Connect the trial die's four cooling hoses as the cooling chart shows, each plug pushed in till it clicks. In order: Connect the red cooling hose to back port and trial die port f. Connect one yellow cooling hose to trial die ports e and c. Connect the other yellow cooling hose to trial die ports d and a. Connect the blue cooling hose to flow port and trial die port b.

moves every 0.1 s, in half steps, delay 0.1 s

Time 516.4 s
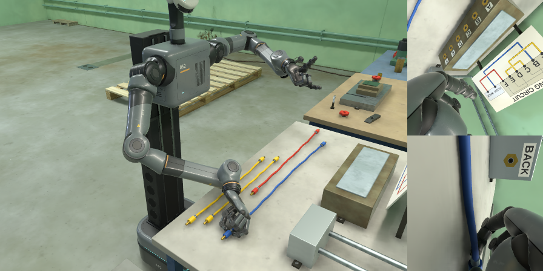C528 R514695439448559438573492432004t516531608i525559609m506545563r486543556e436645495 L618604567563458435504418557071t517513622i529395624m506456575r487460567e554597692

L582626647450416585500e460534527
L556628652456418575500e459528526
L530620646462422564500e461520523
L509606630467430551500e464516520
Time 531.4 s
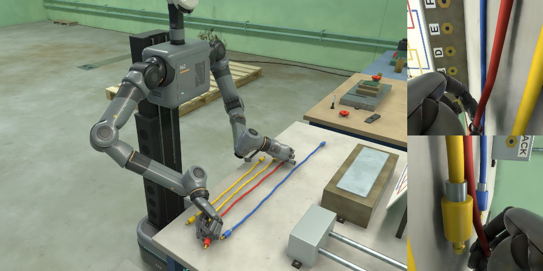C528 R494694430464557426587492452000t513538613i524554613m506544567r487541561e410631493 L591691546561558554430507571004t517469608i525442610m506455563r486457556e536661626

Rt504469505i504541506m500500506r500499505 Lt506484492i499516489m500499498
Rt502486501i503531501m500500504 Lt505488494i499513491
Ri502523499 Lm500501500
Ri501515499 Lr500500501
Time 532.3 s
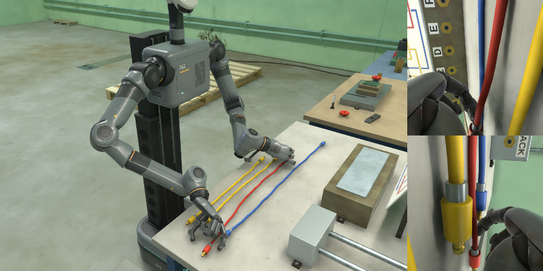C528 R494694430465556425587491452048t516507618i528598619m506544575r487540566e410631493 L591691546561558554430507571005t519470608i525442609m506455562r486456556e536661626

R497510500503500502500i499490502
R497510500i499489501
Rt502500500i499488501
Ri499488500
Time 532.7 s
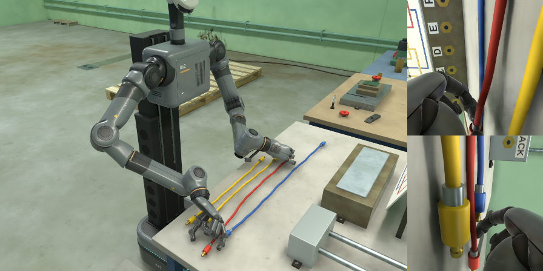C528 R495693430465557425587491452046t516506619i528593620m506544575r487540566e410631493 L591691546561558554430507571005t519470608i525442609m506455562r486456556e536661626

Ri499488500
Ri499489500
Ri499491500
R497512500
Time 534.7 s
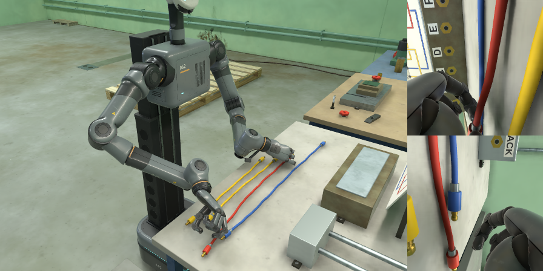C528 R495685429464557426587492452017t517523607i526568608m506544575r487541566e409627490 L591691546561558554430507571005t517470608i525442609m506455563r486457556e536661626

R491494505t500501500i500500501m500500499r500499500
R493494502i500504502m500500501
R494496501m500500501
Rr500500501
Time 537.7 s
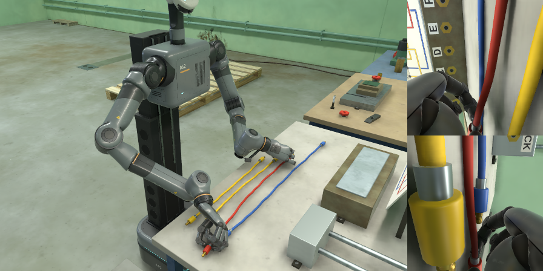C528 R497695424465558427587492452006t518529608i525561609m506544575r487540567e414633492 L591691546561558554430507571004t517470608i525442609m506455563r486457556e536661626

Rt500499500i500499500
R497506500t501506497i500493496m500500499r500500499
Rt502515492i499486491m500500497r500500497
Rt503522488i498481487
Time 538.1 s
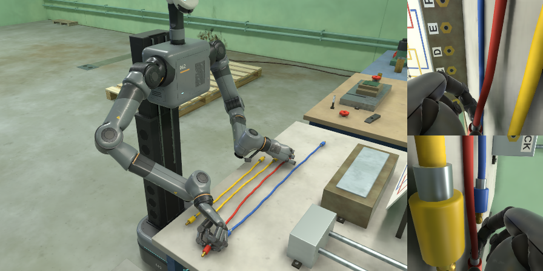C528 R497695424465558427587492452005t517530608i525559608m506544574r487540566e414633492 L591691546561558554430507571004t517470608i525442609m506455563r486457556e536661626

Rm500500497r500500497
Rt505522488i498480487m500500497r500500497
Rm500500497r500500497
R497502500t507523487i498477484m500500497r500500497 L498496499
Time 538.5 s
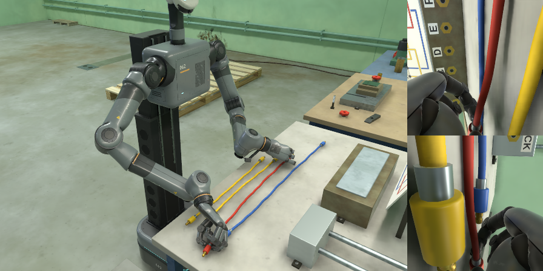C528 R497695424465558427587492452003t514532607i525559609m506544570r487540562e414633492 L591691546561558554430507571004t517470608i525442609m506455563r486457556e536661626

R499498502t508524486m500500497r500500497 L500492497
R502490501500498500500t508525485i498476482m500500497 L501486496500502500500
R506478499500494500500t508524486i498477483m500500497r500501497 L503478492500506500500
R514468496498488499500t508520489i499480486m500500497e493474487 L507474488498512499500
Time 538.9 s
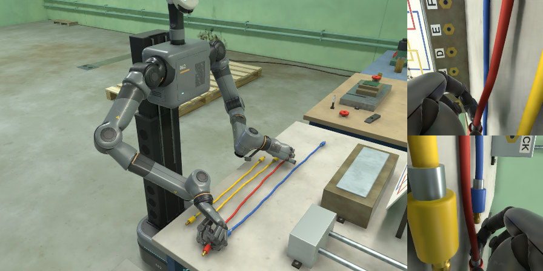C528 R498693424466558426588493453003t514532607i525558610m506544566r487540559e413631491 L591688545562558553431507572004t517470608i525442609m506455563r486457556e536661626

R522466492498480499500t508516492i499483489m500500497r500501497 L514472483500522497500t504488495i499513491
R529468490498472499500t507512495i499487492m500500497r500501498 L519474476500528497500
R534472486498468499500t506512494m500501498r500501499 L522478472498532499500
R538474487498466499500t506515493i499484490r500502500 L522482469500536497500
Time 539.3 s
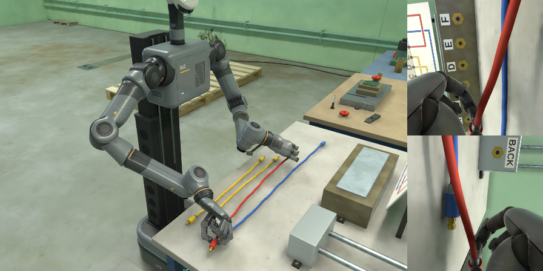C528 R504686421481557420595491471004t516531608i525558610m506544563r487542556e411625488 L595683539572557539447508584005t518470608i525442609m506455563r486457556e541659629

R539476490498466499500t505518491i499482488m500501500 L522484466500536497500t503485493i499515489
R541478494498466499500t505521489i498480486 L519486464500536497500t504482492i499517488
R541482497498466499500t505523487i498478484 L515486461498536499500t504480490i499519486
R543484501498466499500t506525485i498477482m500500501 L512488459498536499500t504477488i498521484
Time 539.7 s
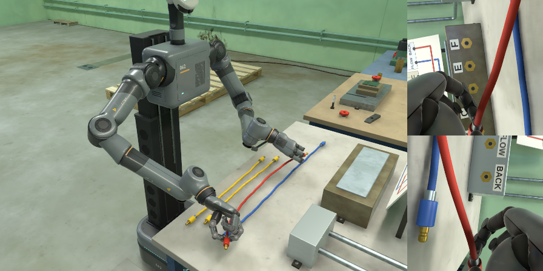C528 R514681420503556417600491497004t516531608i525558610m506545563r486543556e412622487 L600679530581555519472509596005t518470608i525442609m506455563r486457556e548656633

R546484503497466498500t507526484i498476480 L509490456500536497500t504475486i498523482e534476509
R549486509497466498500 L508492455500538497500t505474485i498523480
R548490513498466499500 L506494454498536499500
R549492516498464499500 L501496450498536499500
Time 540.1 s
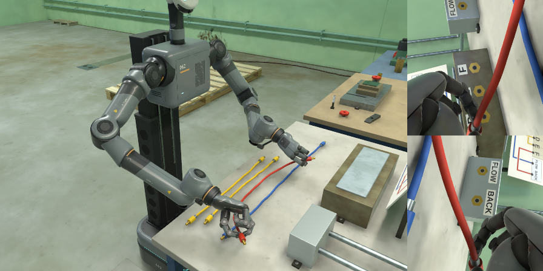C528 R526678421524554420597490522003t514532608i525558610m506545563r486543556e415626487 L601677520584554496499510600004t516469608i525442609m506455563r486457556e554651634

R548496517498464499500 L498498448500536497500
R547500522498466499500 L495502448500536500500
R550500527498466499500 L492504445500538500500
R552500531498466499500 L491504444500538497500
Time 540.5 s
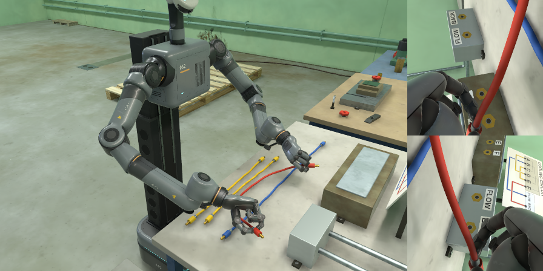C528 R537678426545553428588490547003t514532608i525558610m506545563r486543556e422635490 L600677507581553473526509596004t515469608i525442609m506455563r486457556e560646630

R551502533498466499500 L488504444498536499500
R548504533498468499500 L485506445500534500500
R544502532497470500500t510526484 L483506448500532500500
R536502529498476499500t509522487i498478482m500500499 L485504458498526499500
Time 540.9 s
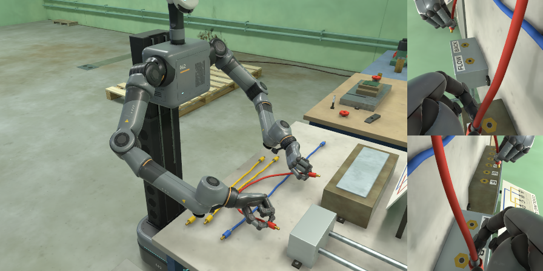C528 R548679434561552440573491567003t514532608i525558610m506545563r486543556e430638490 L597678494572551453550509586004t515469608i525442609m506455563r486457556e564641623

R525502520500484500500t509518490i499481486r500500499 L491502473498518499500
R514500514500490500500t508514493i499485489m500501498 L494500485500512500500t509476486i499523481
Rt507513494i499486491m500501499 L497498495t508480489i499520485m500499499r500499499
Lt508484492i499516488m500499498
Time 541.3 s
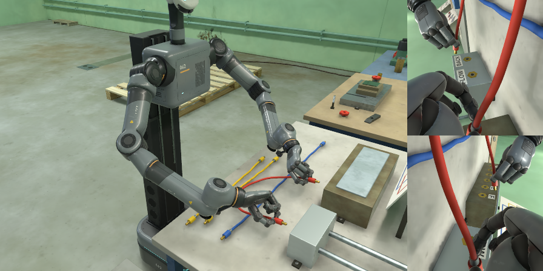C528 R552679437567551445567491573005t517531609i525558610m506546562r486543555e434638490 L595678489568551446558509581004t516469608i525442609m506455563r486457556e565639620

Rm500500501r500500501 Lt507488494i499513491
Lm500500499
Lt504488494m500500501
hold
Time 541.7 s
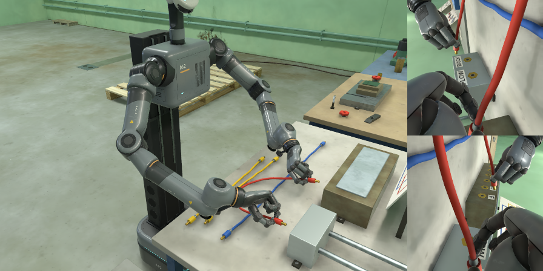C528 R552679437566551446567491573005t518530609i525558610m506546563r486543556e434638490 L595678490567551446558509581005t520470608i525442609m506454562r486456555e565639620

hold
R501500498500498503500 L500502500503500502500
R502502497503494505500 L504504498505502507500
R503504492507492511500 L508508496508504509500
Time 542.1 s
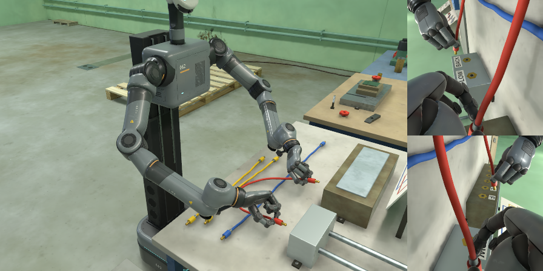C528 R552679437567553448566491575005t518530609i525558610m506546563r486543556e435637489 L596679489566553447558509581006t520470608i525442609m506454563r486456555e567636619

R502510488509488515500 L511514496513504513500t502487494r500501501
R504514488508488512500t504515493i499486490 L514520496511502512500t502486494
R507522491505492509500 L514526496507502508500t502483492i499516489m500501501
R509524492503496505500 L509526495503502505500t502484492i499515489m500501500
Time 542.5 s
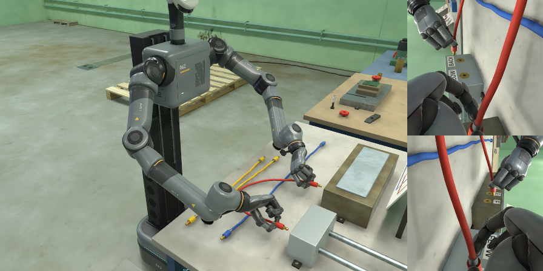C528 R553683435566561456561492579005t518530609i525558610m506546563r486543556e443634486 L598684488560562449559508580005t519470608i525442609m506455563r486457556e571629614

R509520492t503514493i499487491 L509518492t502487494i499512492
R509514492 L508510493
R508506493 L507504495
hold
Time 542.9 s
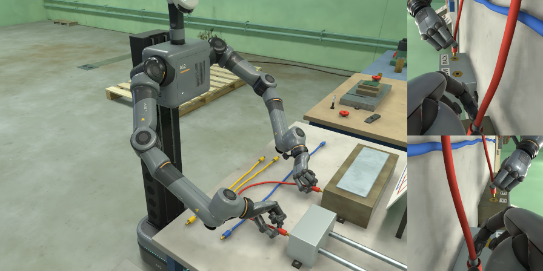C528 R555686433565562457560492579005t518530609i525558610m506546563r486543556e448634486 L600686487560562450559508580005t518470608i525442609m506455563r486457556e569629611

hold
hold
hold
R501500498 L501500498500498500500
R505500497 L504500495500494500500
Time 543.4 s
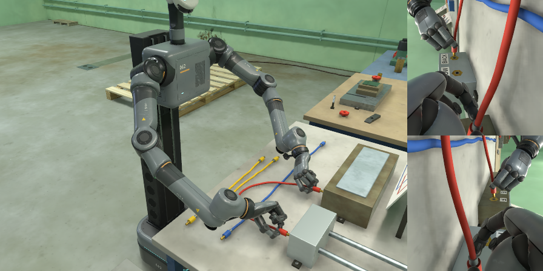C528 R556686433565562457560492579005t518530609i525558610m506546563r486543556e448634486 L600686487560562450559508580005t518470608i525442609m506455563r486457556e569629611

R509500495499500502500 L505500494502492501500
R511498493500500503500 L506500492505496504500
R509496492503500505500 L509496492507500508500
R510496490505498507500 L510494490507502511500t503486493i499514490
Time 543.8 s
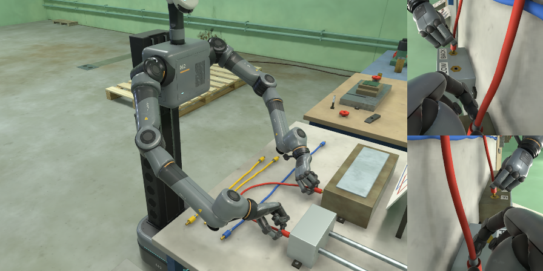C528 R557686431564564457560492579005t518530609i525558610m506546563r486543556e452633486 L602686485559566454556507582005t518470608i525442609m506455563r486457556e570626608

R512494489504498508500t504516492i499486490 L513494493508500509500t503483492i499516489
Rt504518491i499483489 L511494496505500507500t502486494i499514491
R506498492502500501500t504521489i499481487 L510498497503500502500t502483492i499516489
Rt504523487i498479485 Lt503480490i499518487
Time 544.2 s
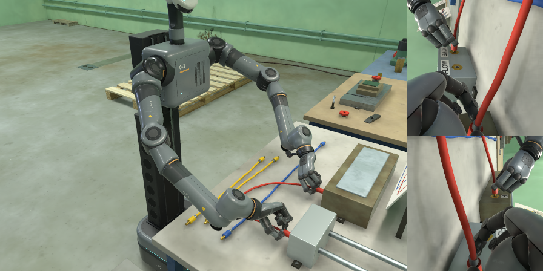C528 R558686430562567460560493580005t518530608i525558609m506546563r486543556e456631485 L602686484556570456556507582005t519470608i525442609m506455563r486457556e572619604

Rt505526486i499477483 Lt503478488i498520485
Rt505528483i498476480 Lt504474486i498523482
R505500497498504499500 L509500495503500502500t504473484i498524480
R509502495497508498500 L512500492503502505500
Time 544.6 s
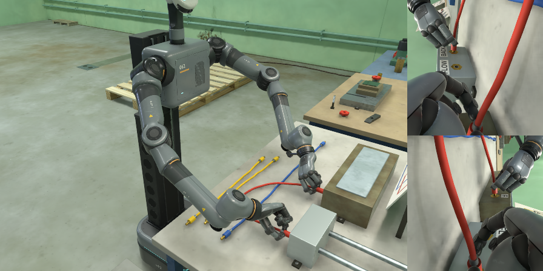C528 R558686430562567459561493579005t517530608i525558609m506546563r486543556e456631485 L603686484555571456556507582005t518470608i525442609m506455563r486457556e572618603

R513502493 L512500489
R516500490 L512502489
R518502486 L516504487
R521502483498502499500 L518504484501500498500
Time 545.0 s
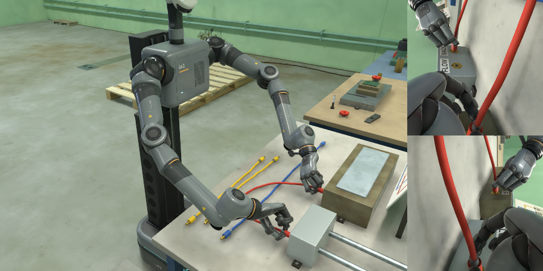C528 R559686430561566457562493578005t517531608i525558609m506546563r486543556e457632486 L604685483554572456557507582005t518470608i525442609m506455563r486457556e571616600

R522502482493502505500t504527484i498476482 L521504483508500493500
R523502480487500510500 L522504482513500490500t503473484i498523482
R521502483486500512500 L524504483517500488500
R521502483484502510500 L520506485517500488500
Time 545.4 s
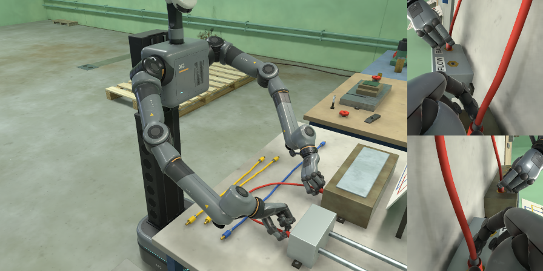C528 R560686429557566452563503578005t517531608i525558609m506546563r486543556e458630485 L605685482558572462557497582005t519470608i525442609m506455563r486457556e570610594

R521502481489502507500 L521504486510500490500
R521502481
hold
hold
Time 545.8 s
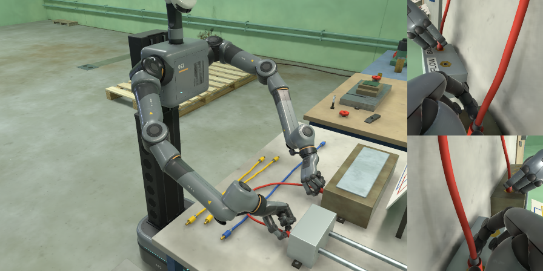C528 R560686429555566448563508577005t517531608i525559609m506546563r486543556e457629484 L605685482561571465557492582005t519470608i525442609m506455563r486457556e569608592

R515502484t502515493i499486492 L517504491t501485493i499513492
R512502489t500499500i500499500 L513504493t500501500i500501500
R506502492i500501500 L510504497i500499500
R502502497t500498500i500502500 L504504501t500502500i500498500
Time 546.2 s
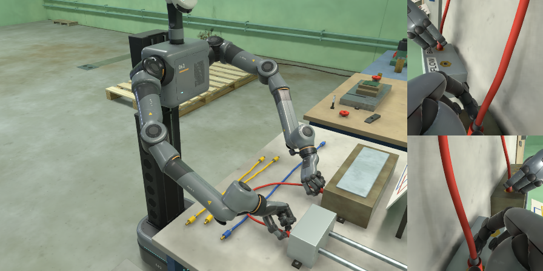C528 R561686429555565448563508577006t517530608i525559609m506546563r486543556e456629484 L605685482561571465557491582006t519471608i525442609m506455563r486457556e570607593

R497504500t500498500i500502500 L500504503t500503500i500498500
R493500505t500497500i500502500 L496500505t500503500i500498500
R493488505t500491501i501509500m500499504r500498504 L495490506t499507501i501490500m500501504r500501504
R493480505m500500506r500497506 L494482508t499504500i501489500m500500506r500501505
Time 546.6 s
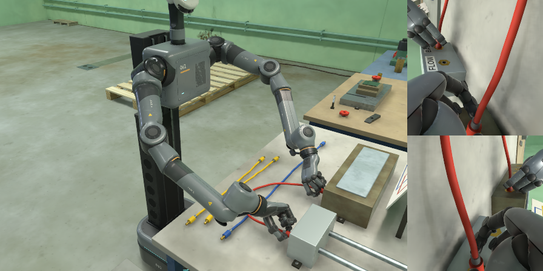C528 R560686429555566448563508577012t517526608i525563610m506545563r486543557e454628483 L605685483561571465557491582012t519475608i525437609m506456563r486458557e571607594

R487472507500502497500t500497500m500498508r500498507 L490472510497496500500t499502500i501493500m500499507r500500506
R475466509501508493500t500502499m500499508r500499506 L484468518493492499500t499499499m500500506r500501506
R462466516501516486500m500499506r500500505 L472468532487488497500i500501500m500500505r500501505
R453470524502520481500 L467470545482484494500m500501505
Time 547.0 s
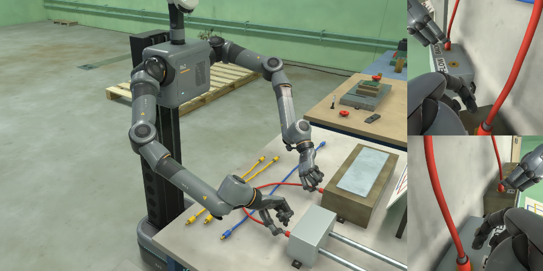C528 R555679431555563445568505573017t517523608i526570609m506544573r487540565e442627482 L601679487564569465552495585018t518477608i526430609m506456572r487459565e576608604

R445476528502524478500 L465472551478480493500r500501502
R440480527501528476500m500500501 L465478554476478491500e498570583
R437482524501528476500 L464482555476478491500
R439482523500528474500 L461482556476478491500
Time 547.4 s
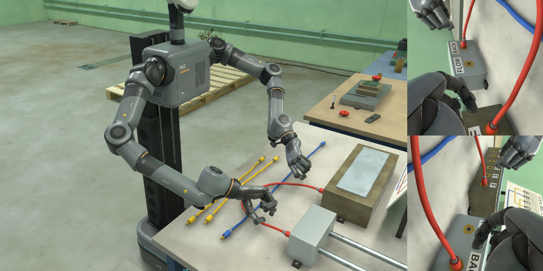C528 R542674437553555435581492558016t517524608i526570609m506544575r487540567e421631487 L594673499573559465538507592017t518477608i526431609m506456575r487460566e576622622

R439482523500530474500 L461482556475476493500
R437482524501530476500 L461484556475476493500
R439482523500530477500 L461486556476476491500
R440488521501532480500 L461490553481476492500e475538531
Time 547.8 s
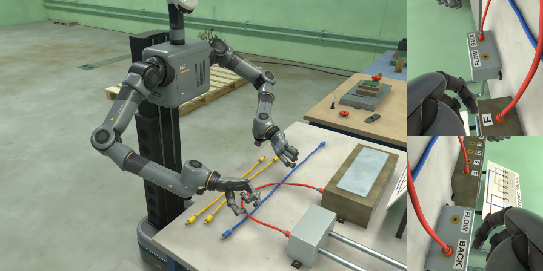C528 R529669442546546424589476540016t517524608i526570609m506544575r487540567e407641503 L586669511581549469522522595017t518477608i526431609m506456575r487460566e571634634

R441498520502534488500 L460500550488474496500e477532520
R443506521502534497500 L461510549496472499500e474532510
R445514521503534502500e462484519 L463516547503470502500
R448520520507536508500e469476501 L463520547508470506500
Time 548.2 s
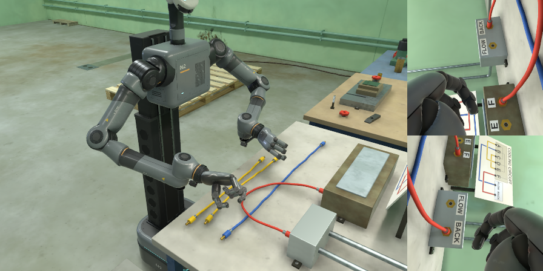C528 R515670446528546416595472516016t517524608i526570609m506544575r487540567e398643514 L578670523587547484503527596017t518477607i526431609m506456575r487460566e566640637

R448522520508536509500e477480500 L464524545509470507500
R447524522508536512500 L466526547511470506500
R448524520508536512500 L464526545512470507500
R448524520508536512500 L464524545512470507500
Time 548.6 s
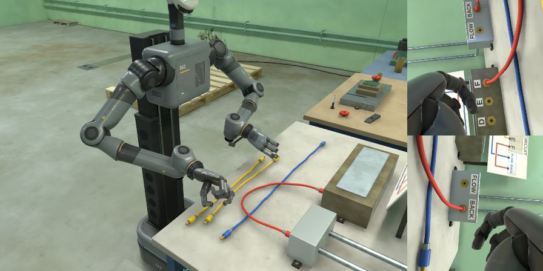C528 R503675451501553415597479488016t517524608i526570609m506544575r487540567e394641515 L571675534585552507480519596017t518477607i526431609m506456575r487460566e559648636

R451524520508536512500 L464524545509470507500
R451524520507536513500 L467524545509470507500
R455520518507532511500 L469522542511472506500
R459518516505528509500 L471520536509474505500e472518488
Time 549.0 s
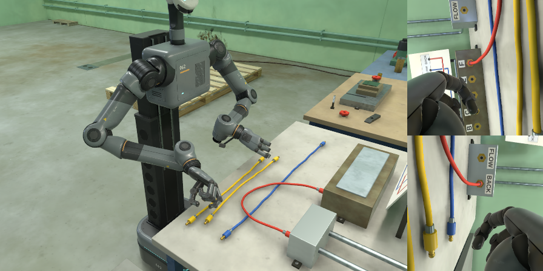C528 R491680455476556421592488463016t517524608i526570609m506544575r487540567e395645521 L563680544578555528459511590017t518477607i526431609m506456575r487460566e550654635

R470514512504522508500 L479514527506480505500
R482510506503514505500 L486508517505488504500
R493504502503508502500 L494506508
R497500500
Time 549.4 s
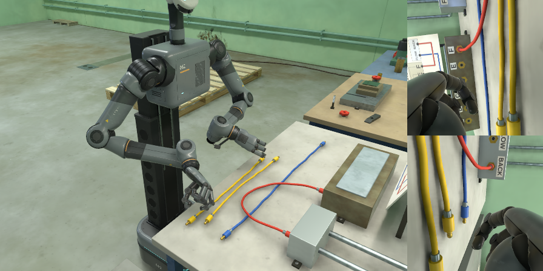C528 R486682457464557426587492452016t517524608i526570609m506544575r487540567e396648524 L560682549573556538450507586017t518477607i526431609m506456575r487460566e547656634

R500500500
hold
R500502500 L500500500
R497510500 L502510501
R494522498 L505522504
R492534497 L508534503500498500500
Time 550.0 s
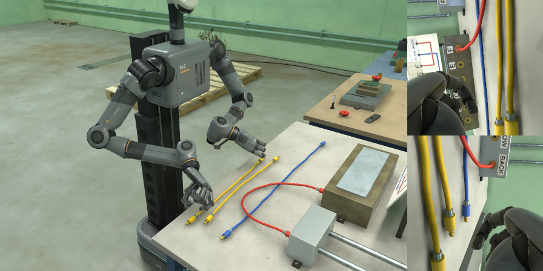C528 R485684457464557426587493452016t517524608i526570609m506544575r487540567e396648525 L560684549573556538450507586017t518477607i526431609m506456575r487460566e547656634

R494542498e499500502 L506542502
R496542499e503502500 L503540500
R498534499t500502500i500497499e504504501 L502532501t500498500i500503500
R500524500t500505500i499494499 L500526500t500495500i500505500
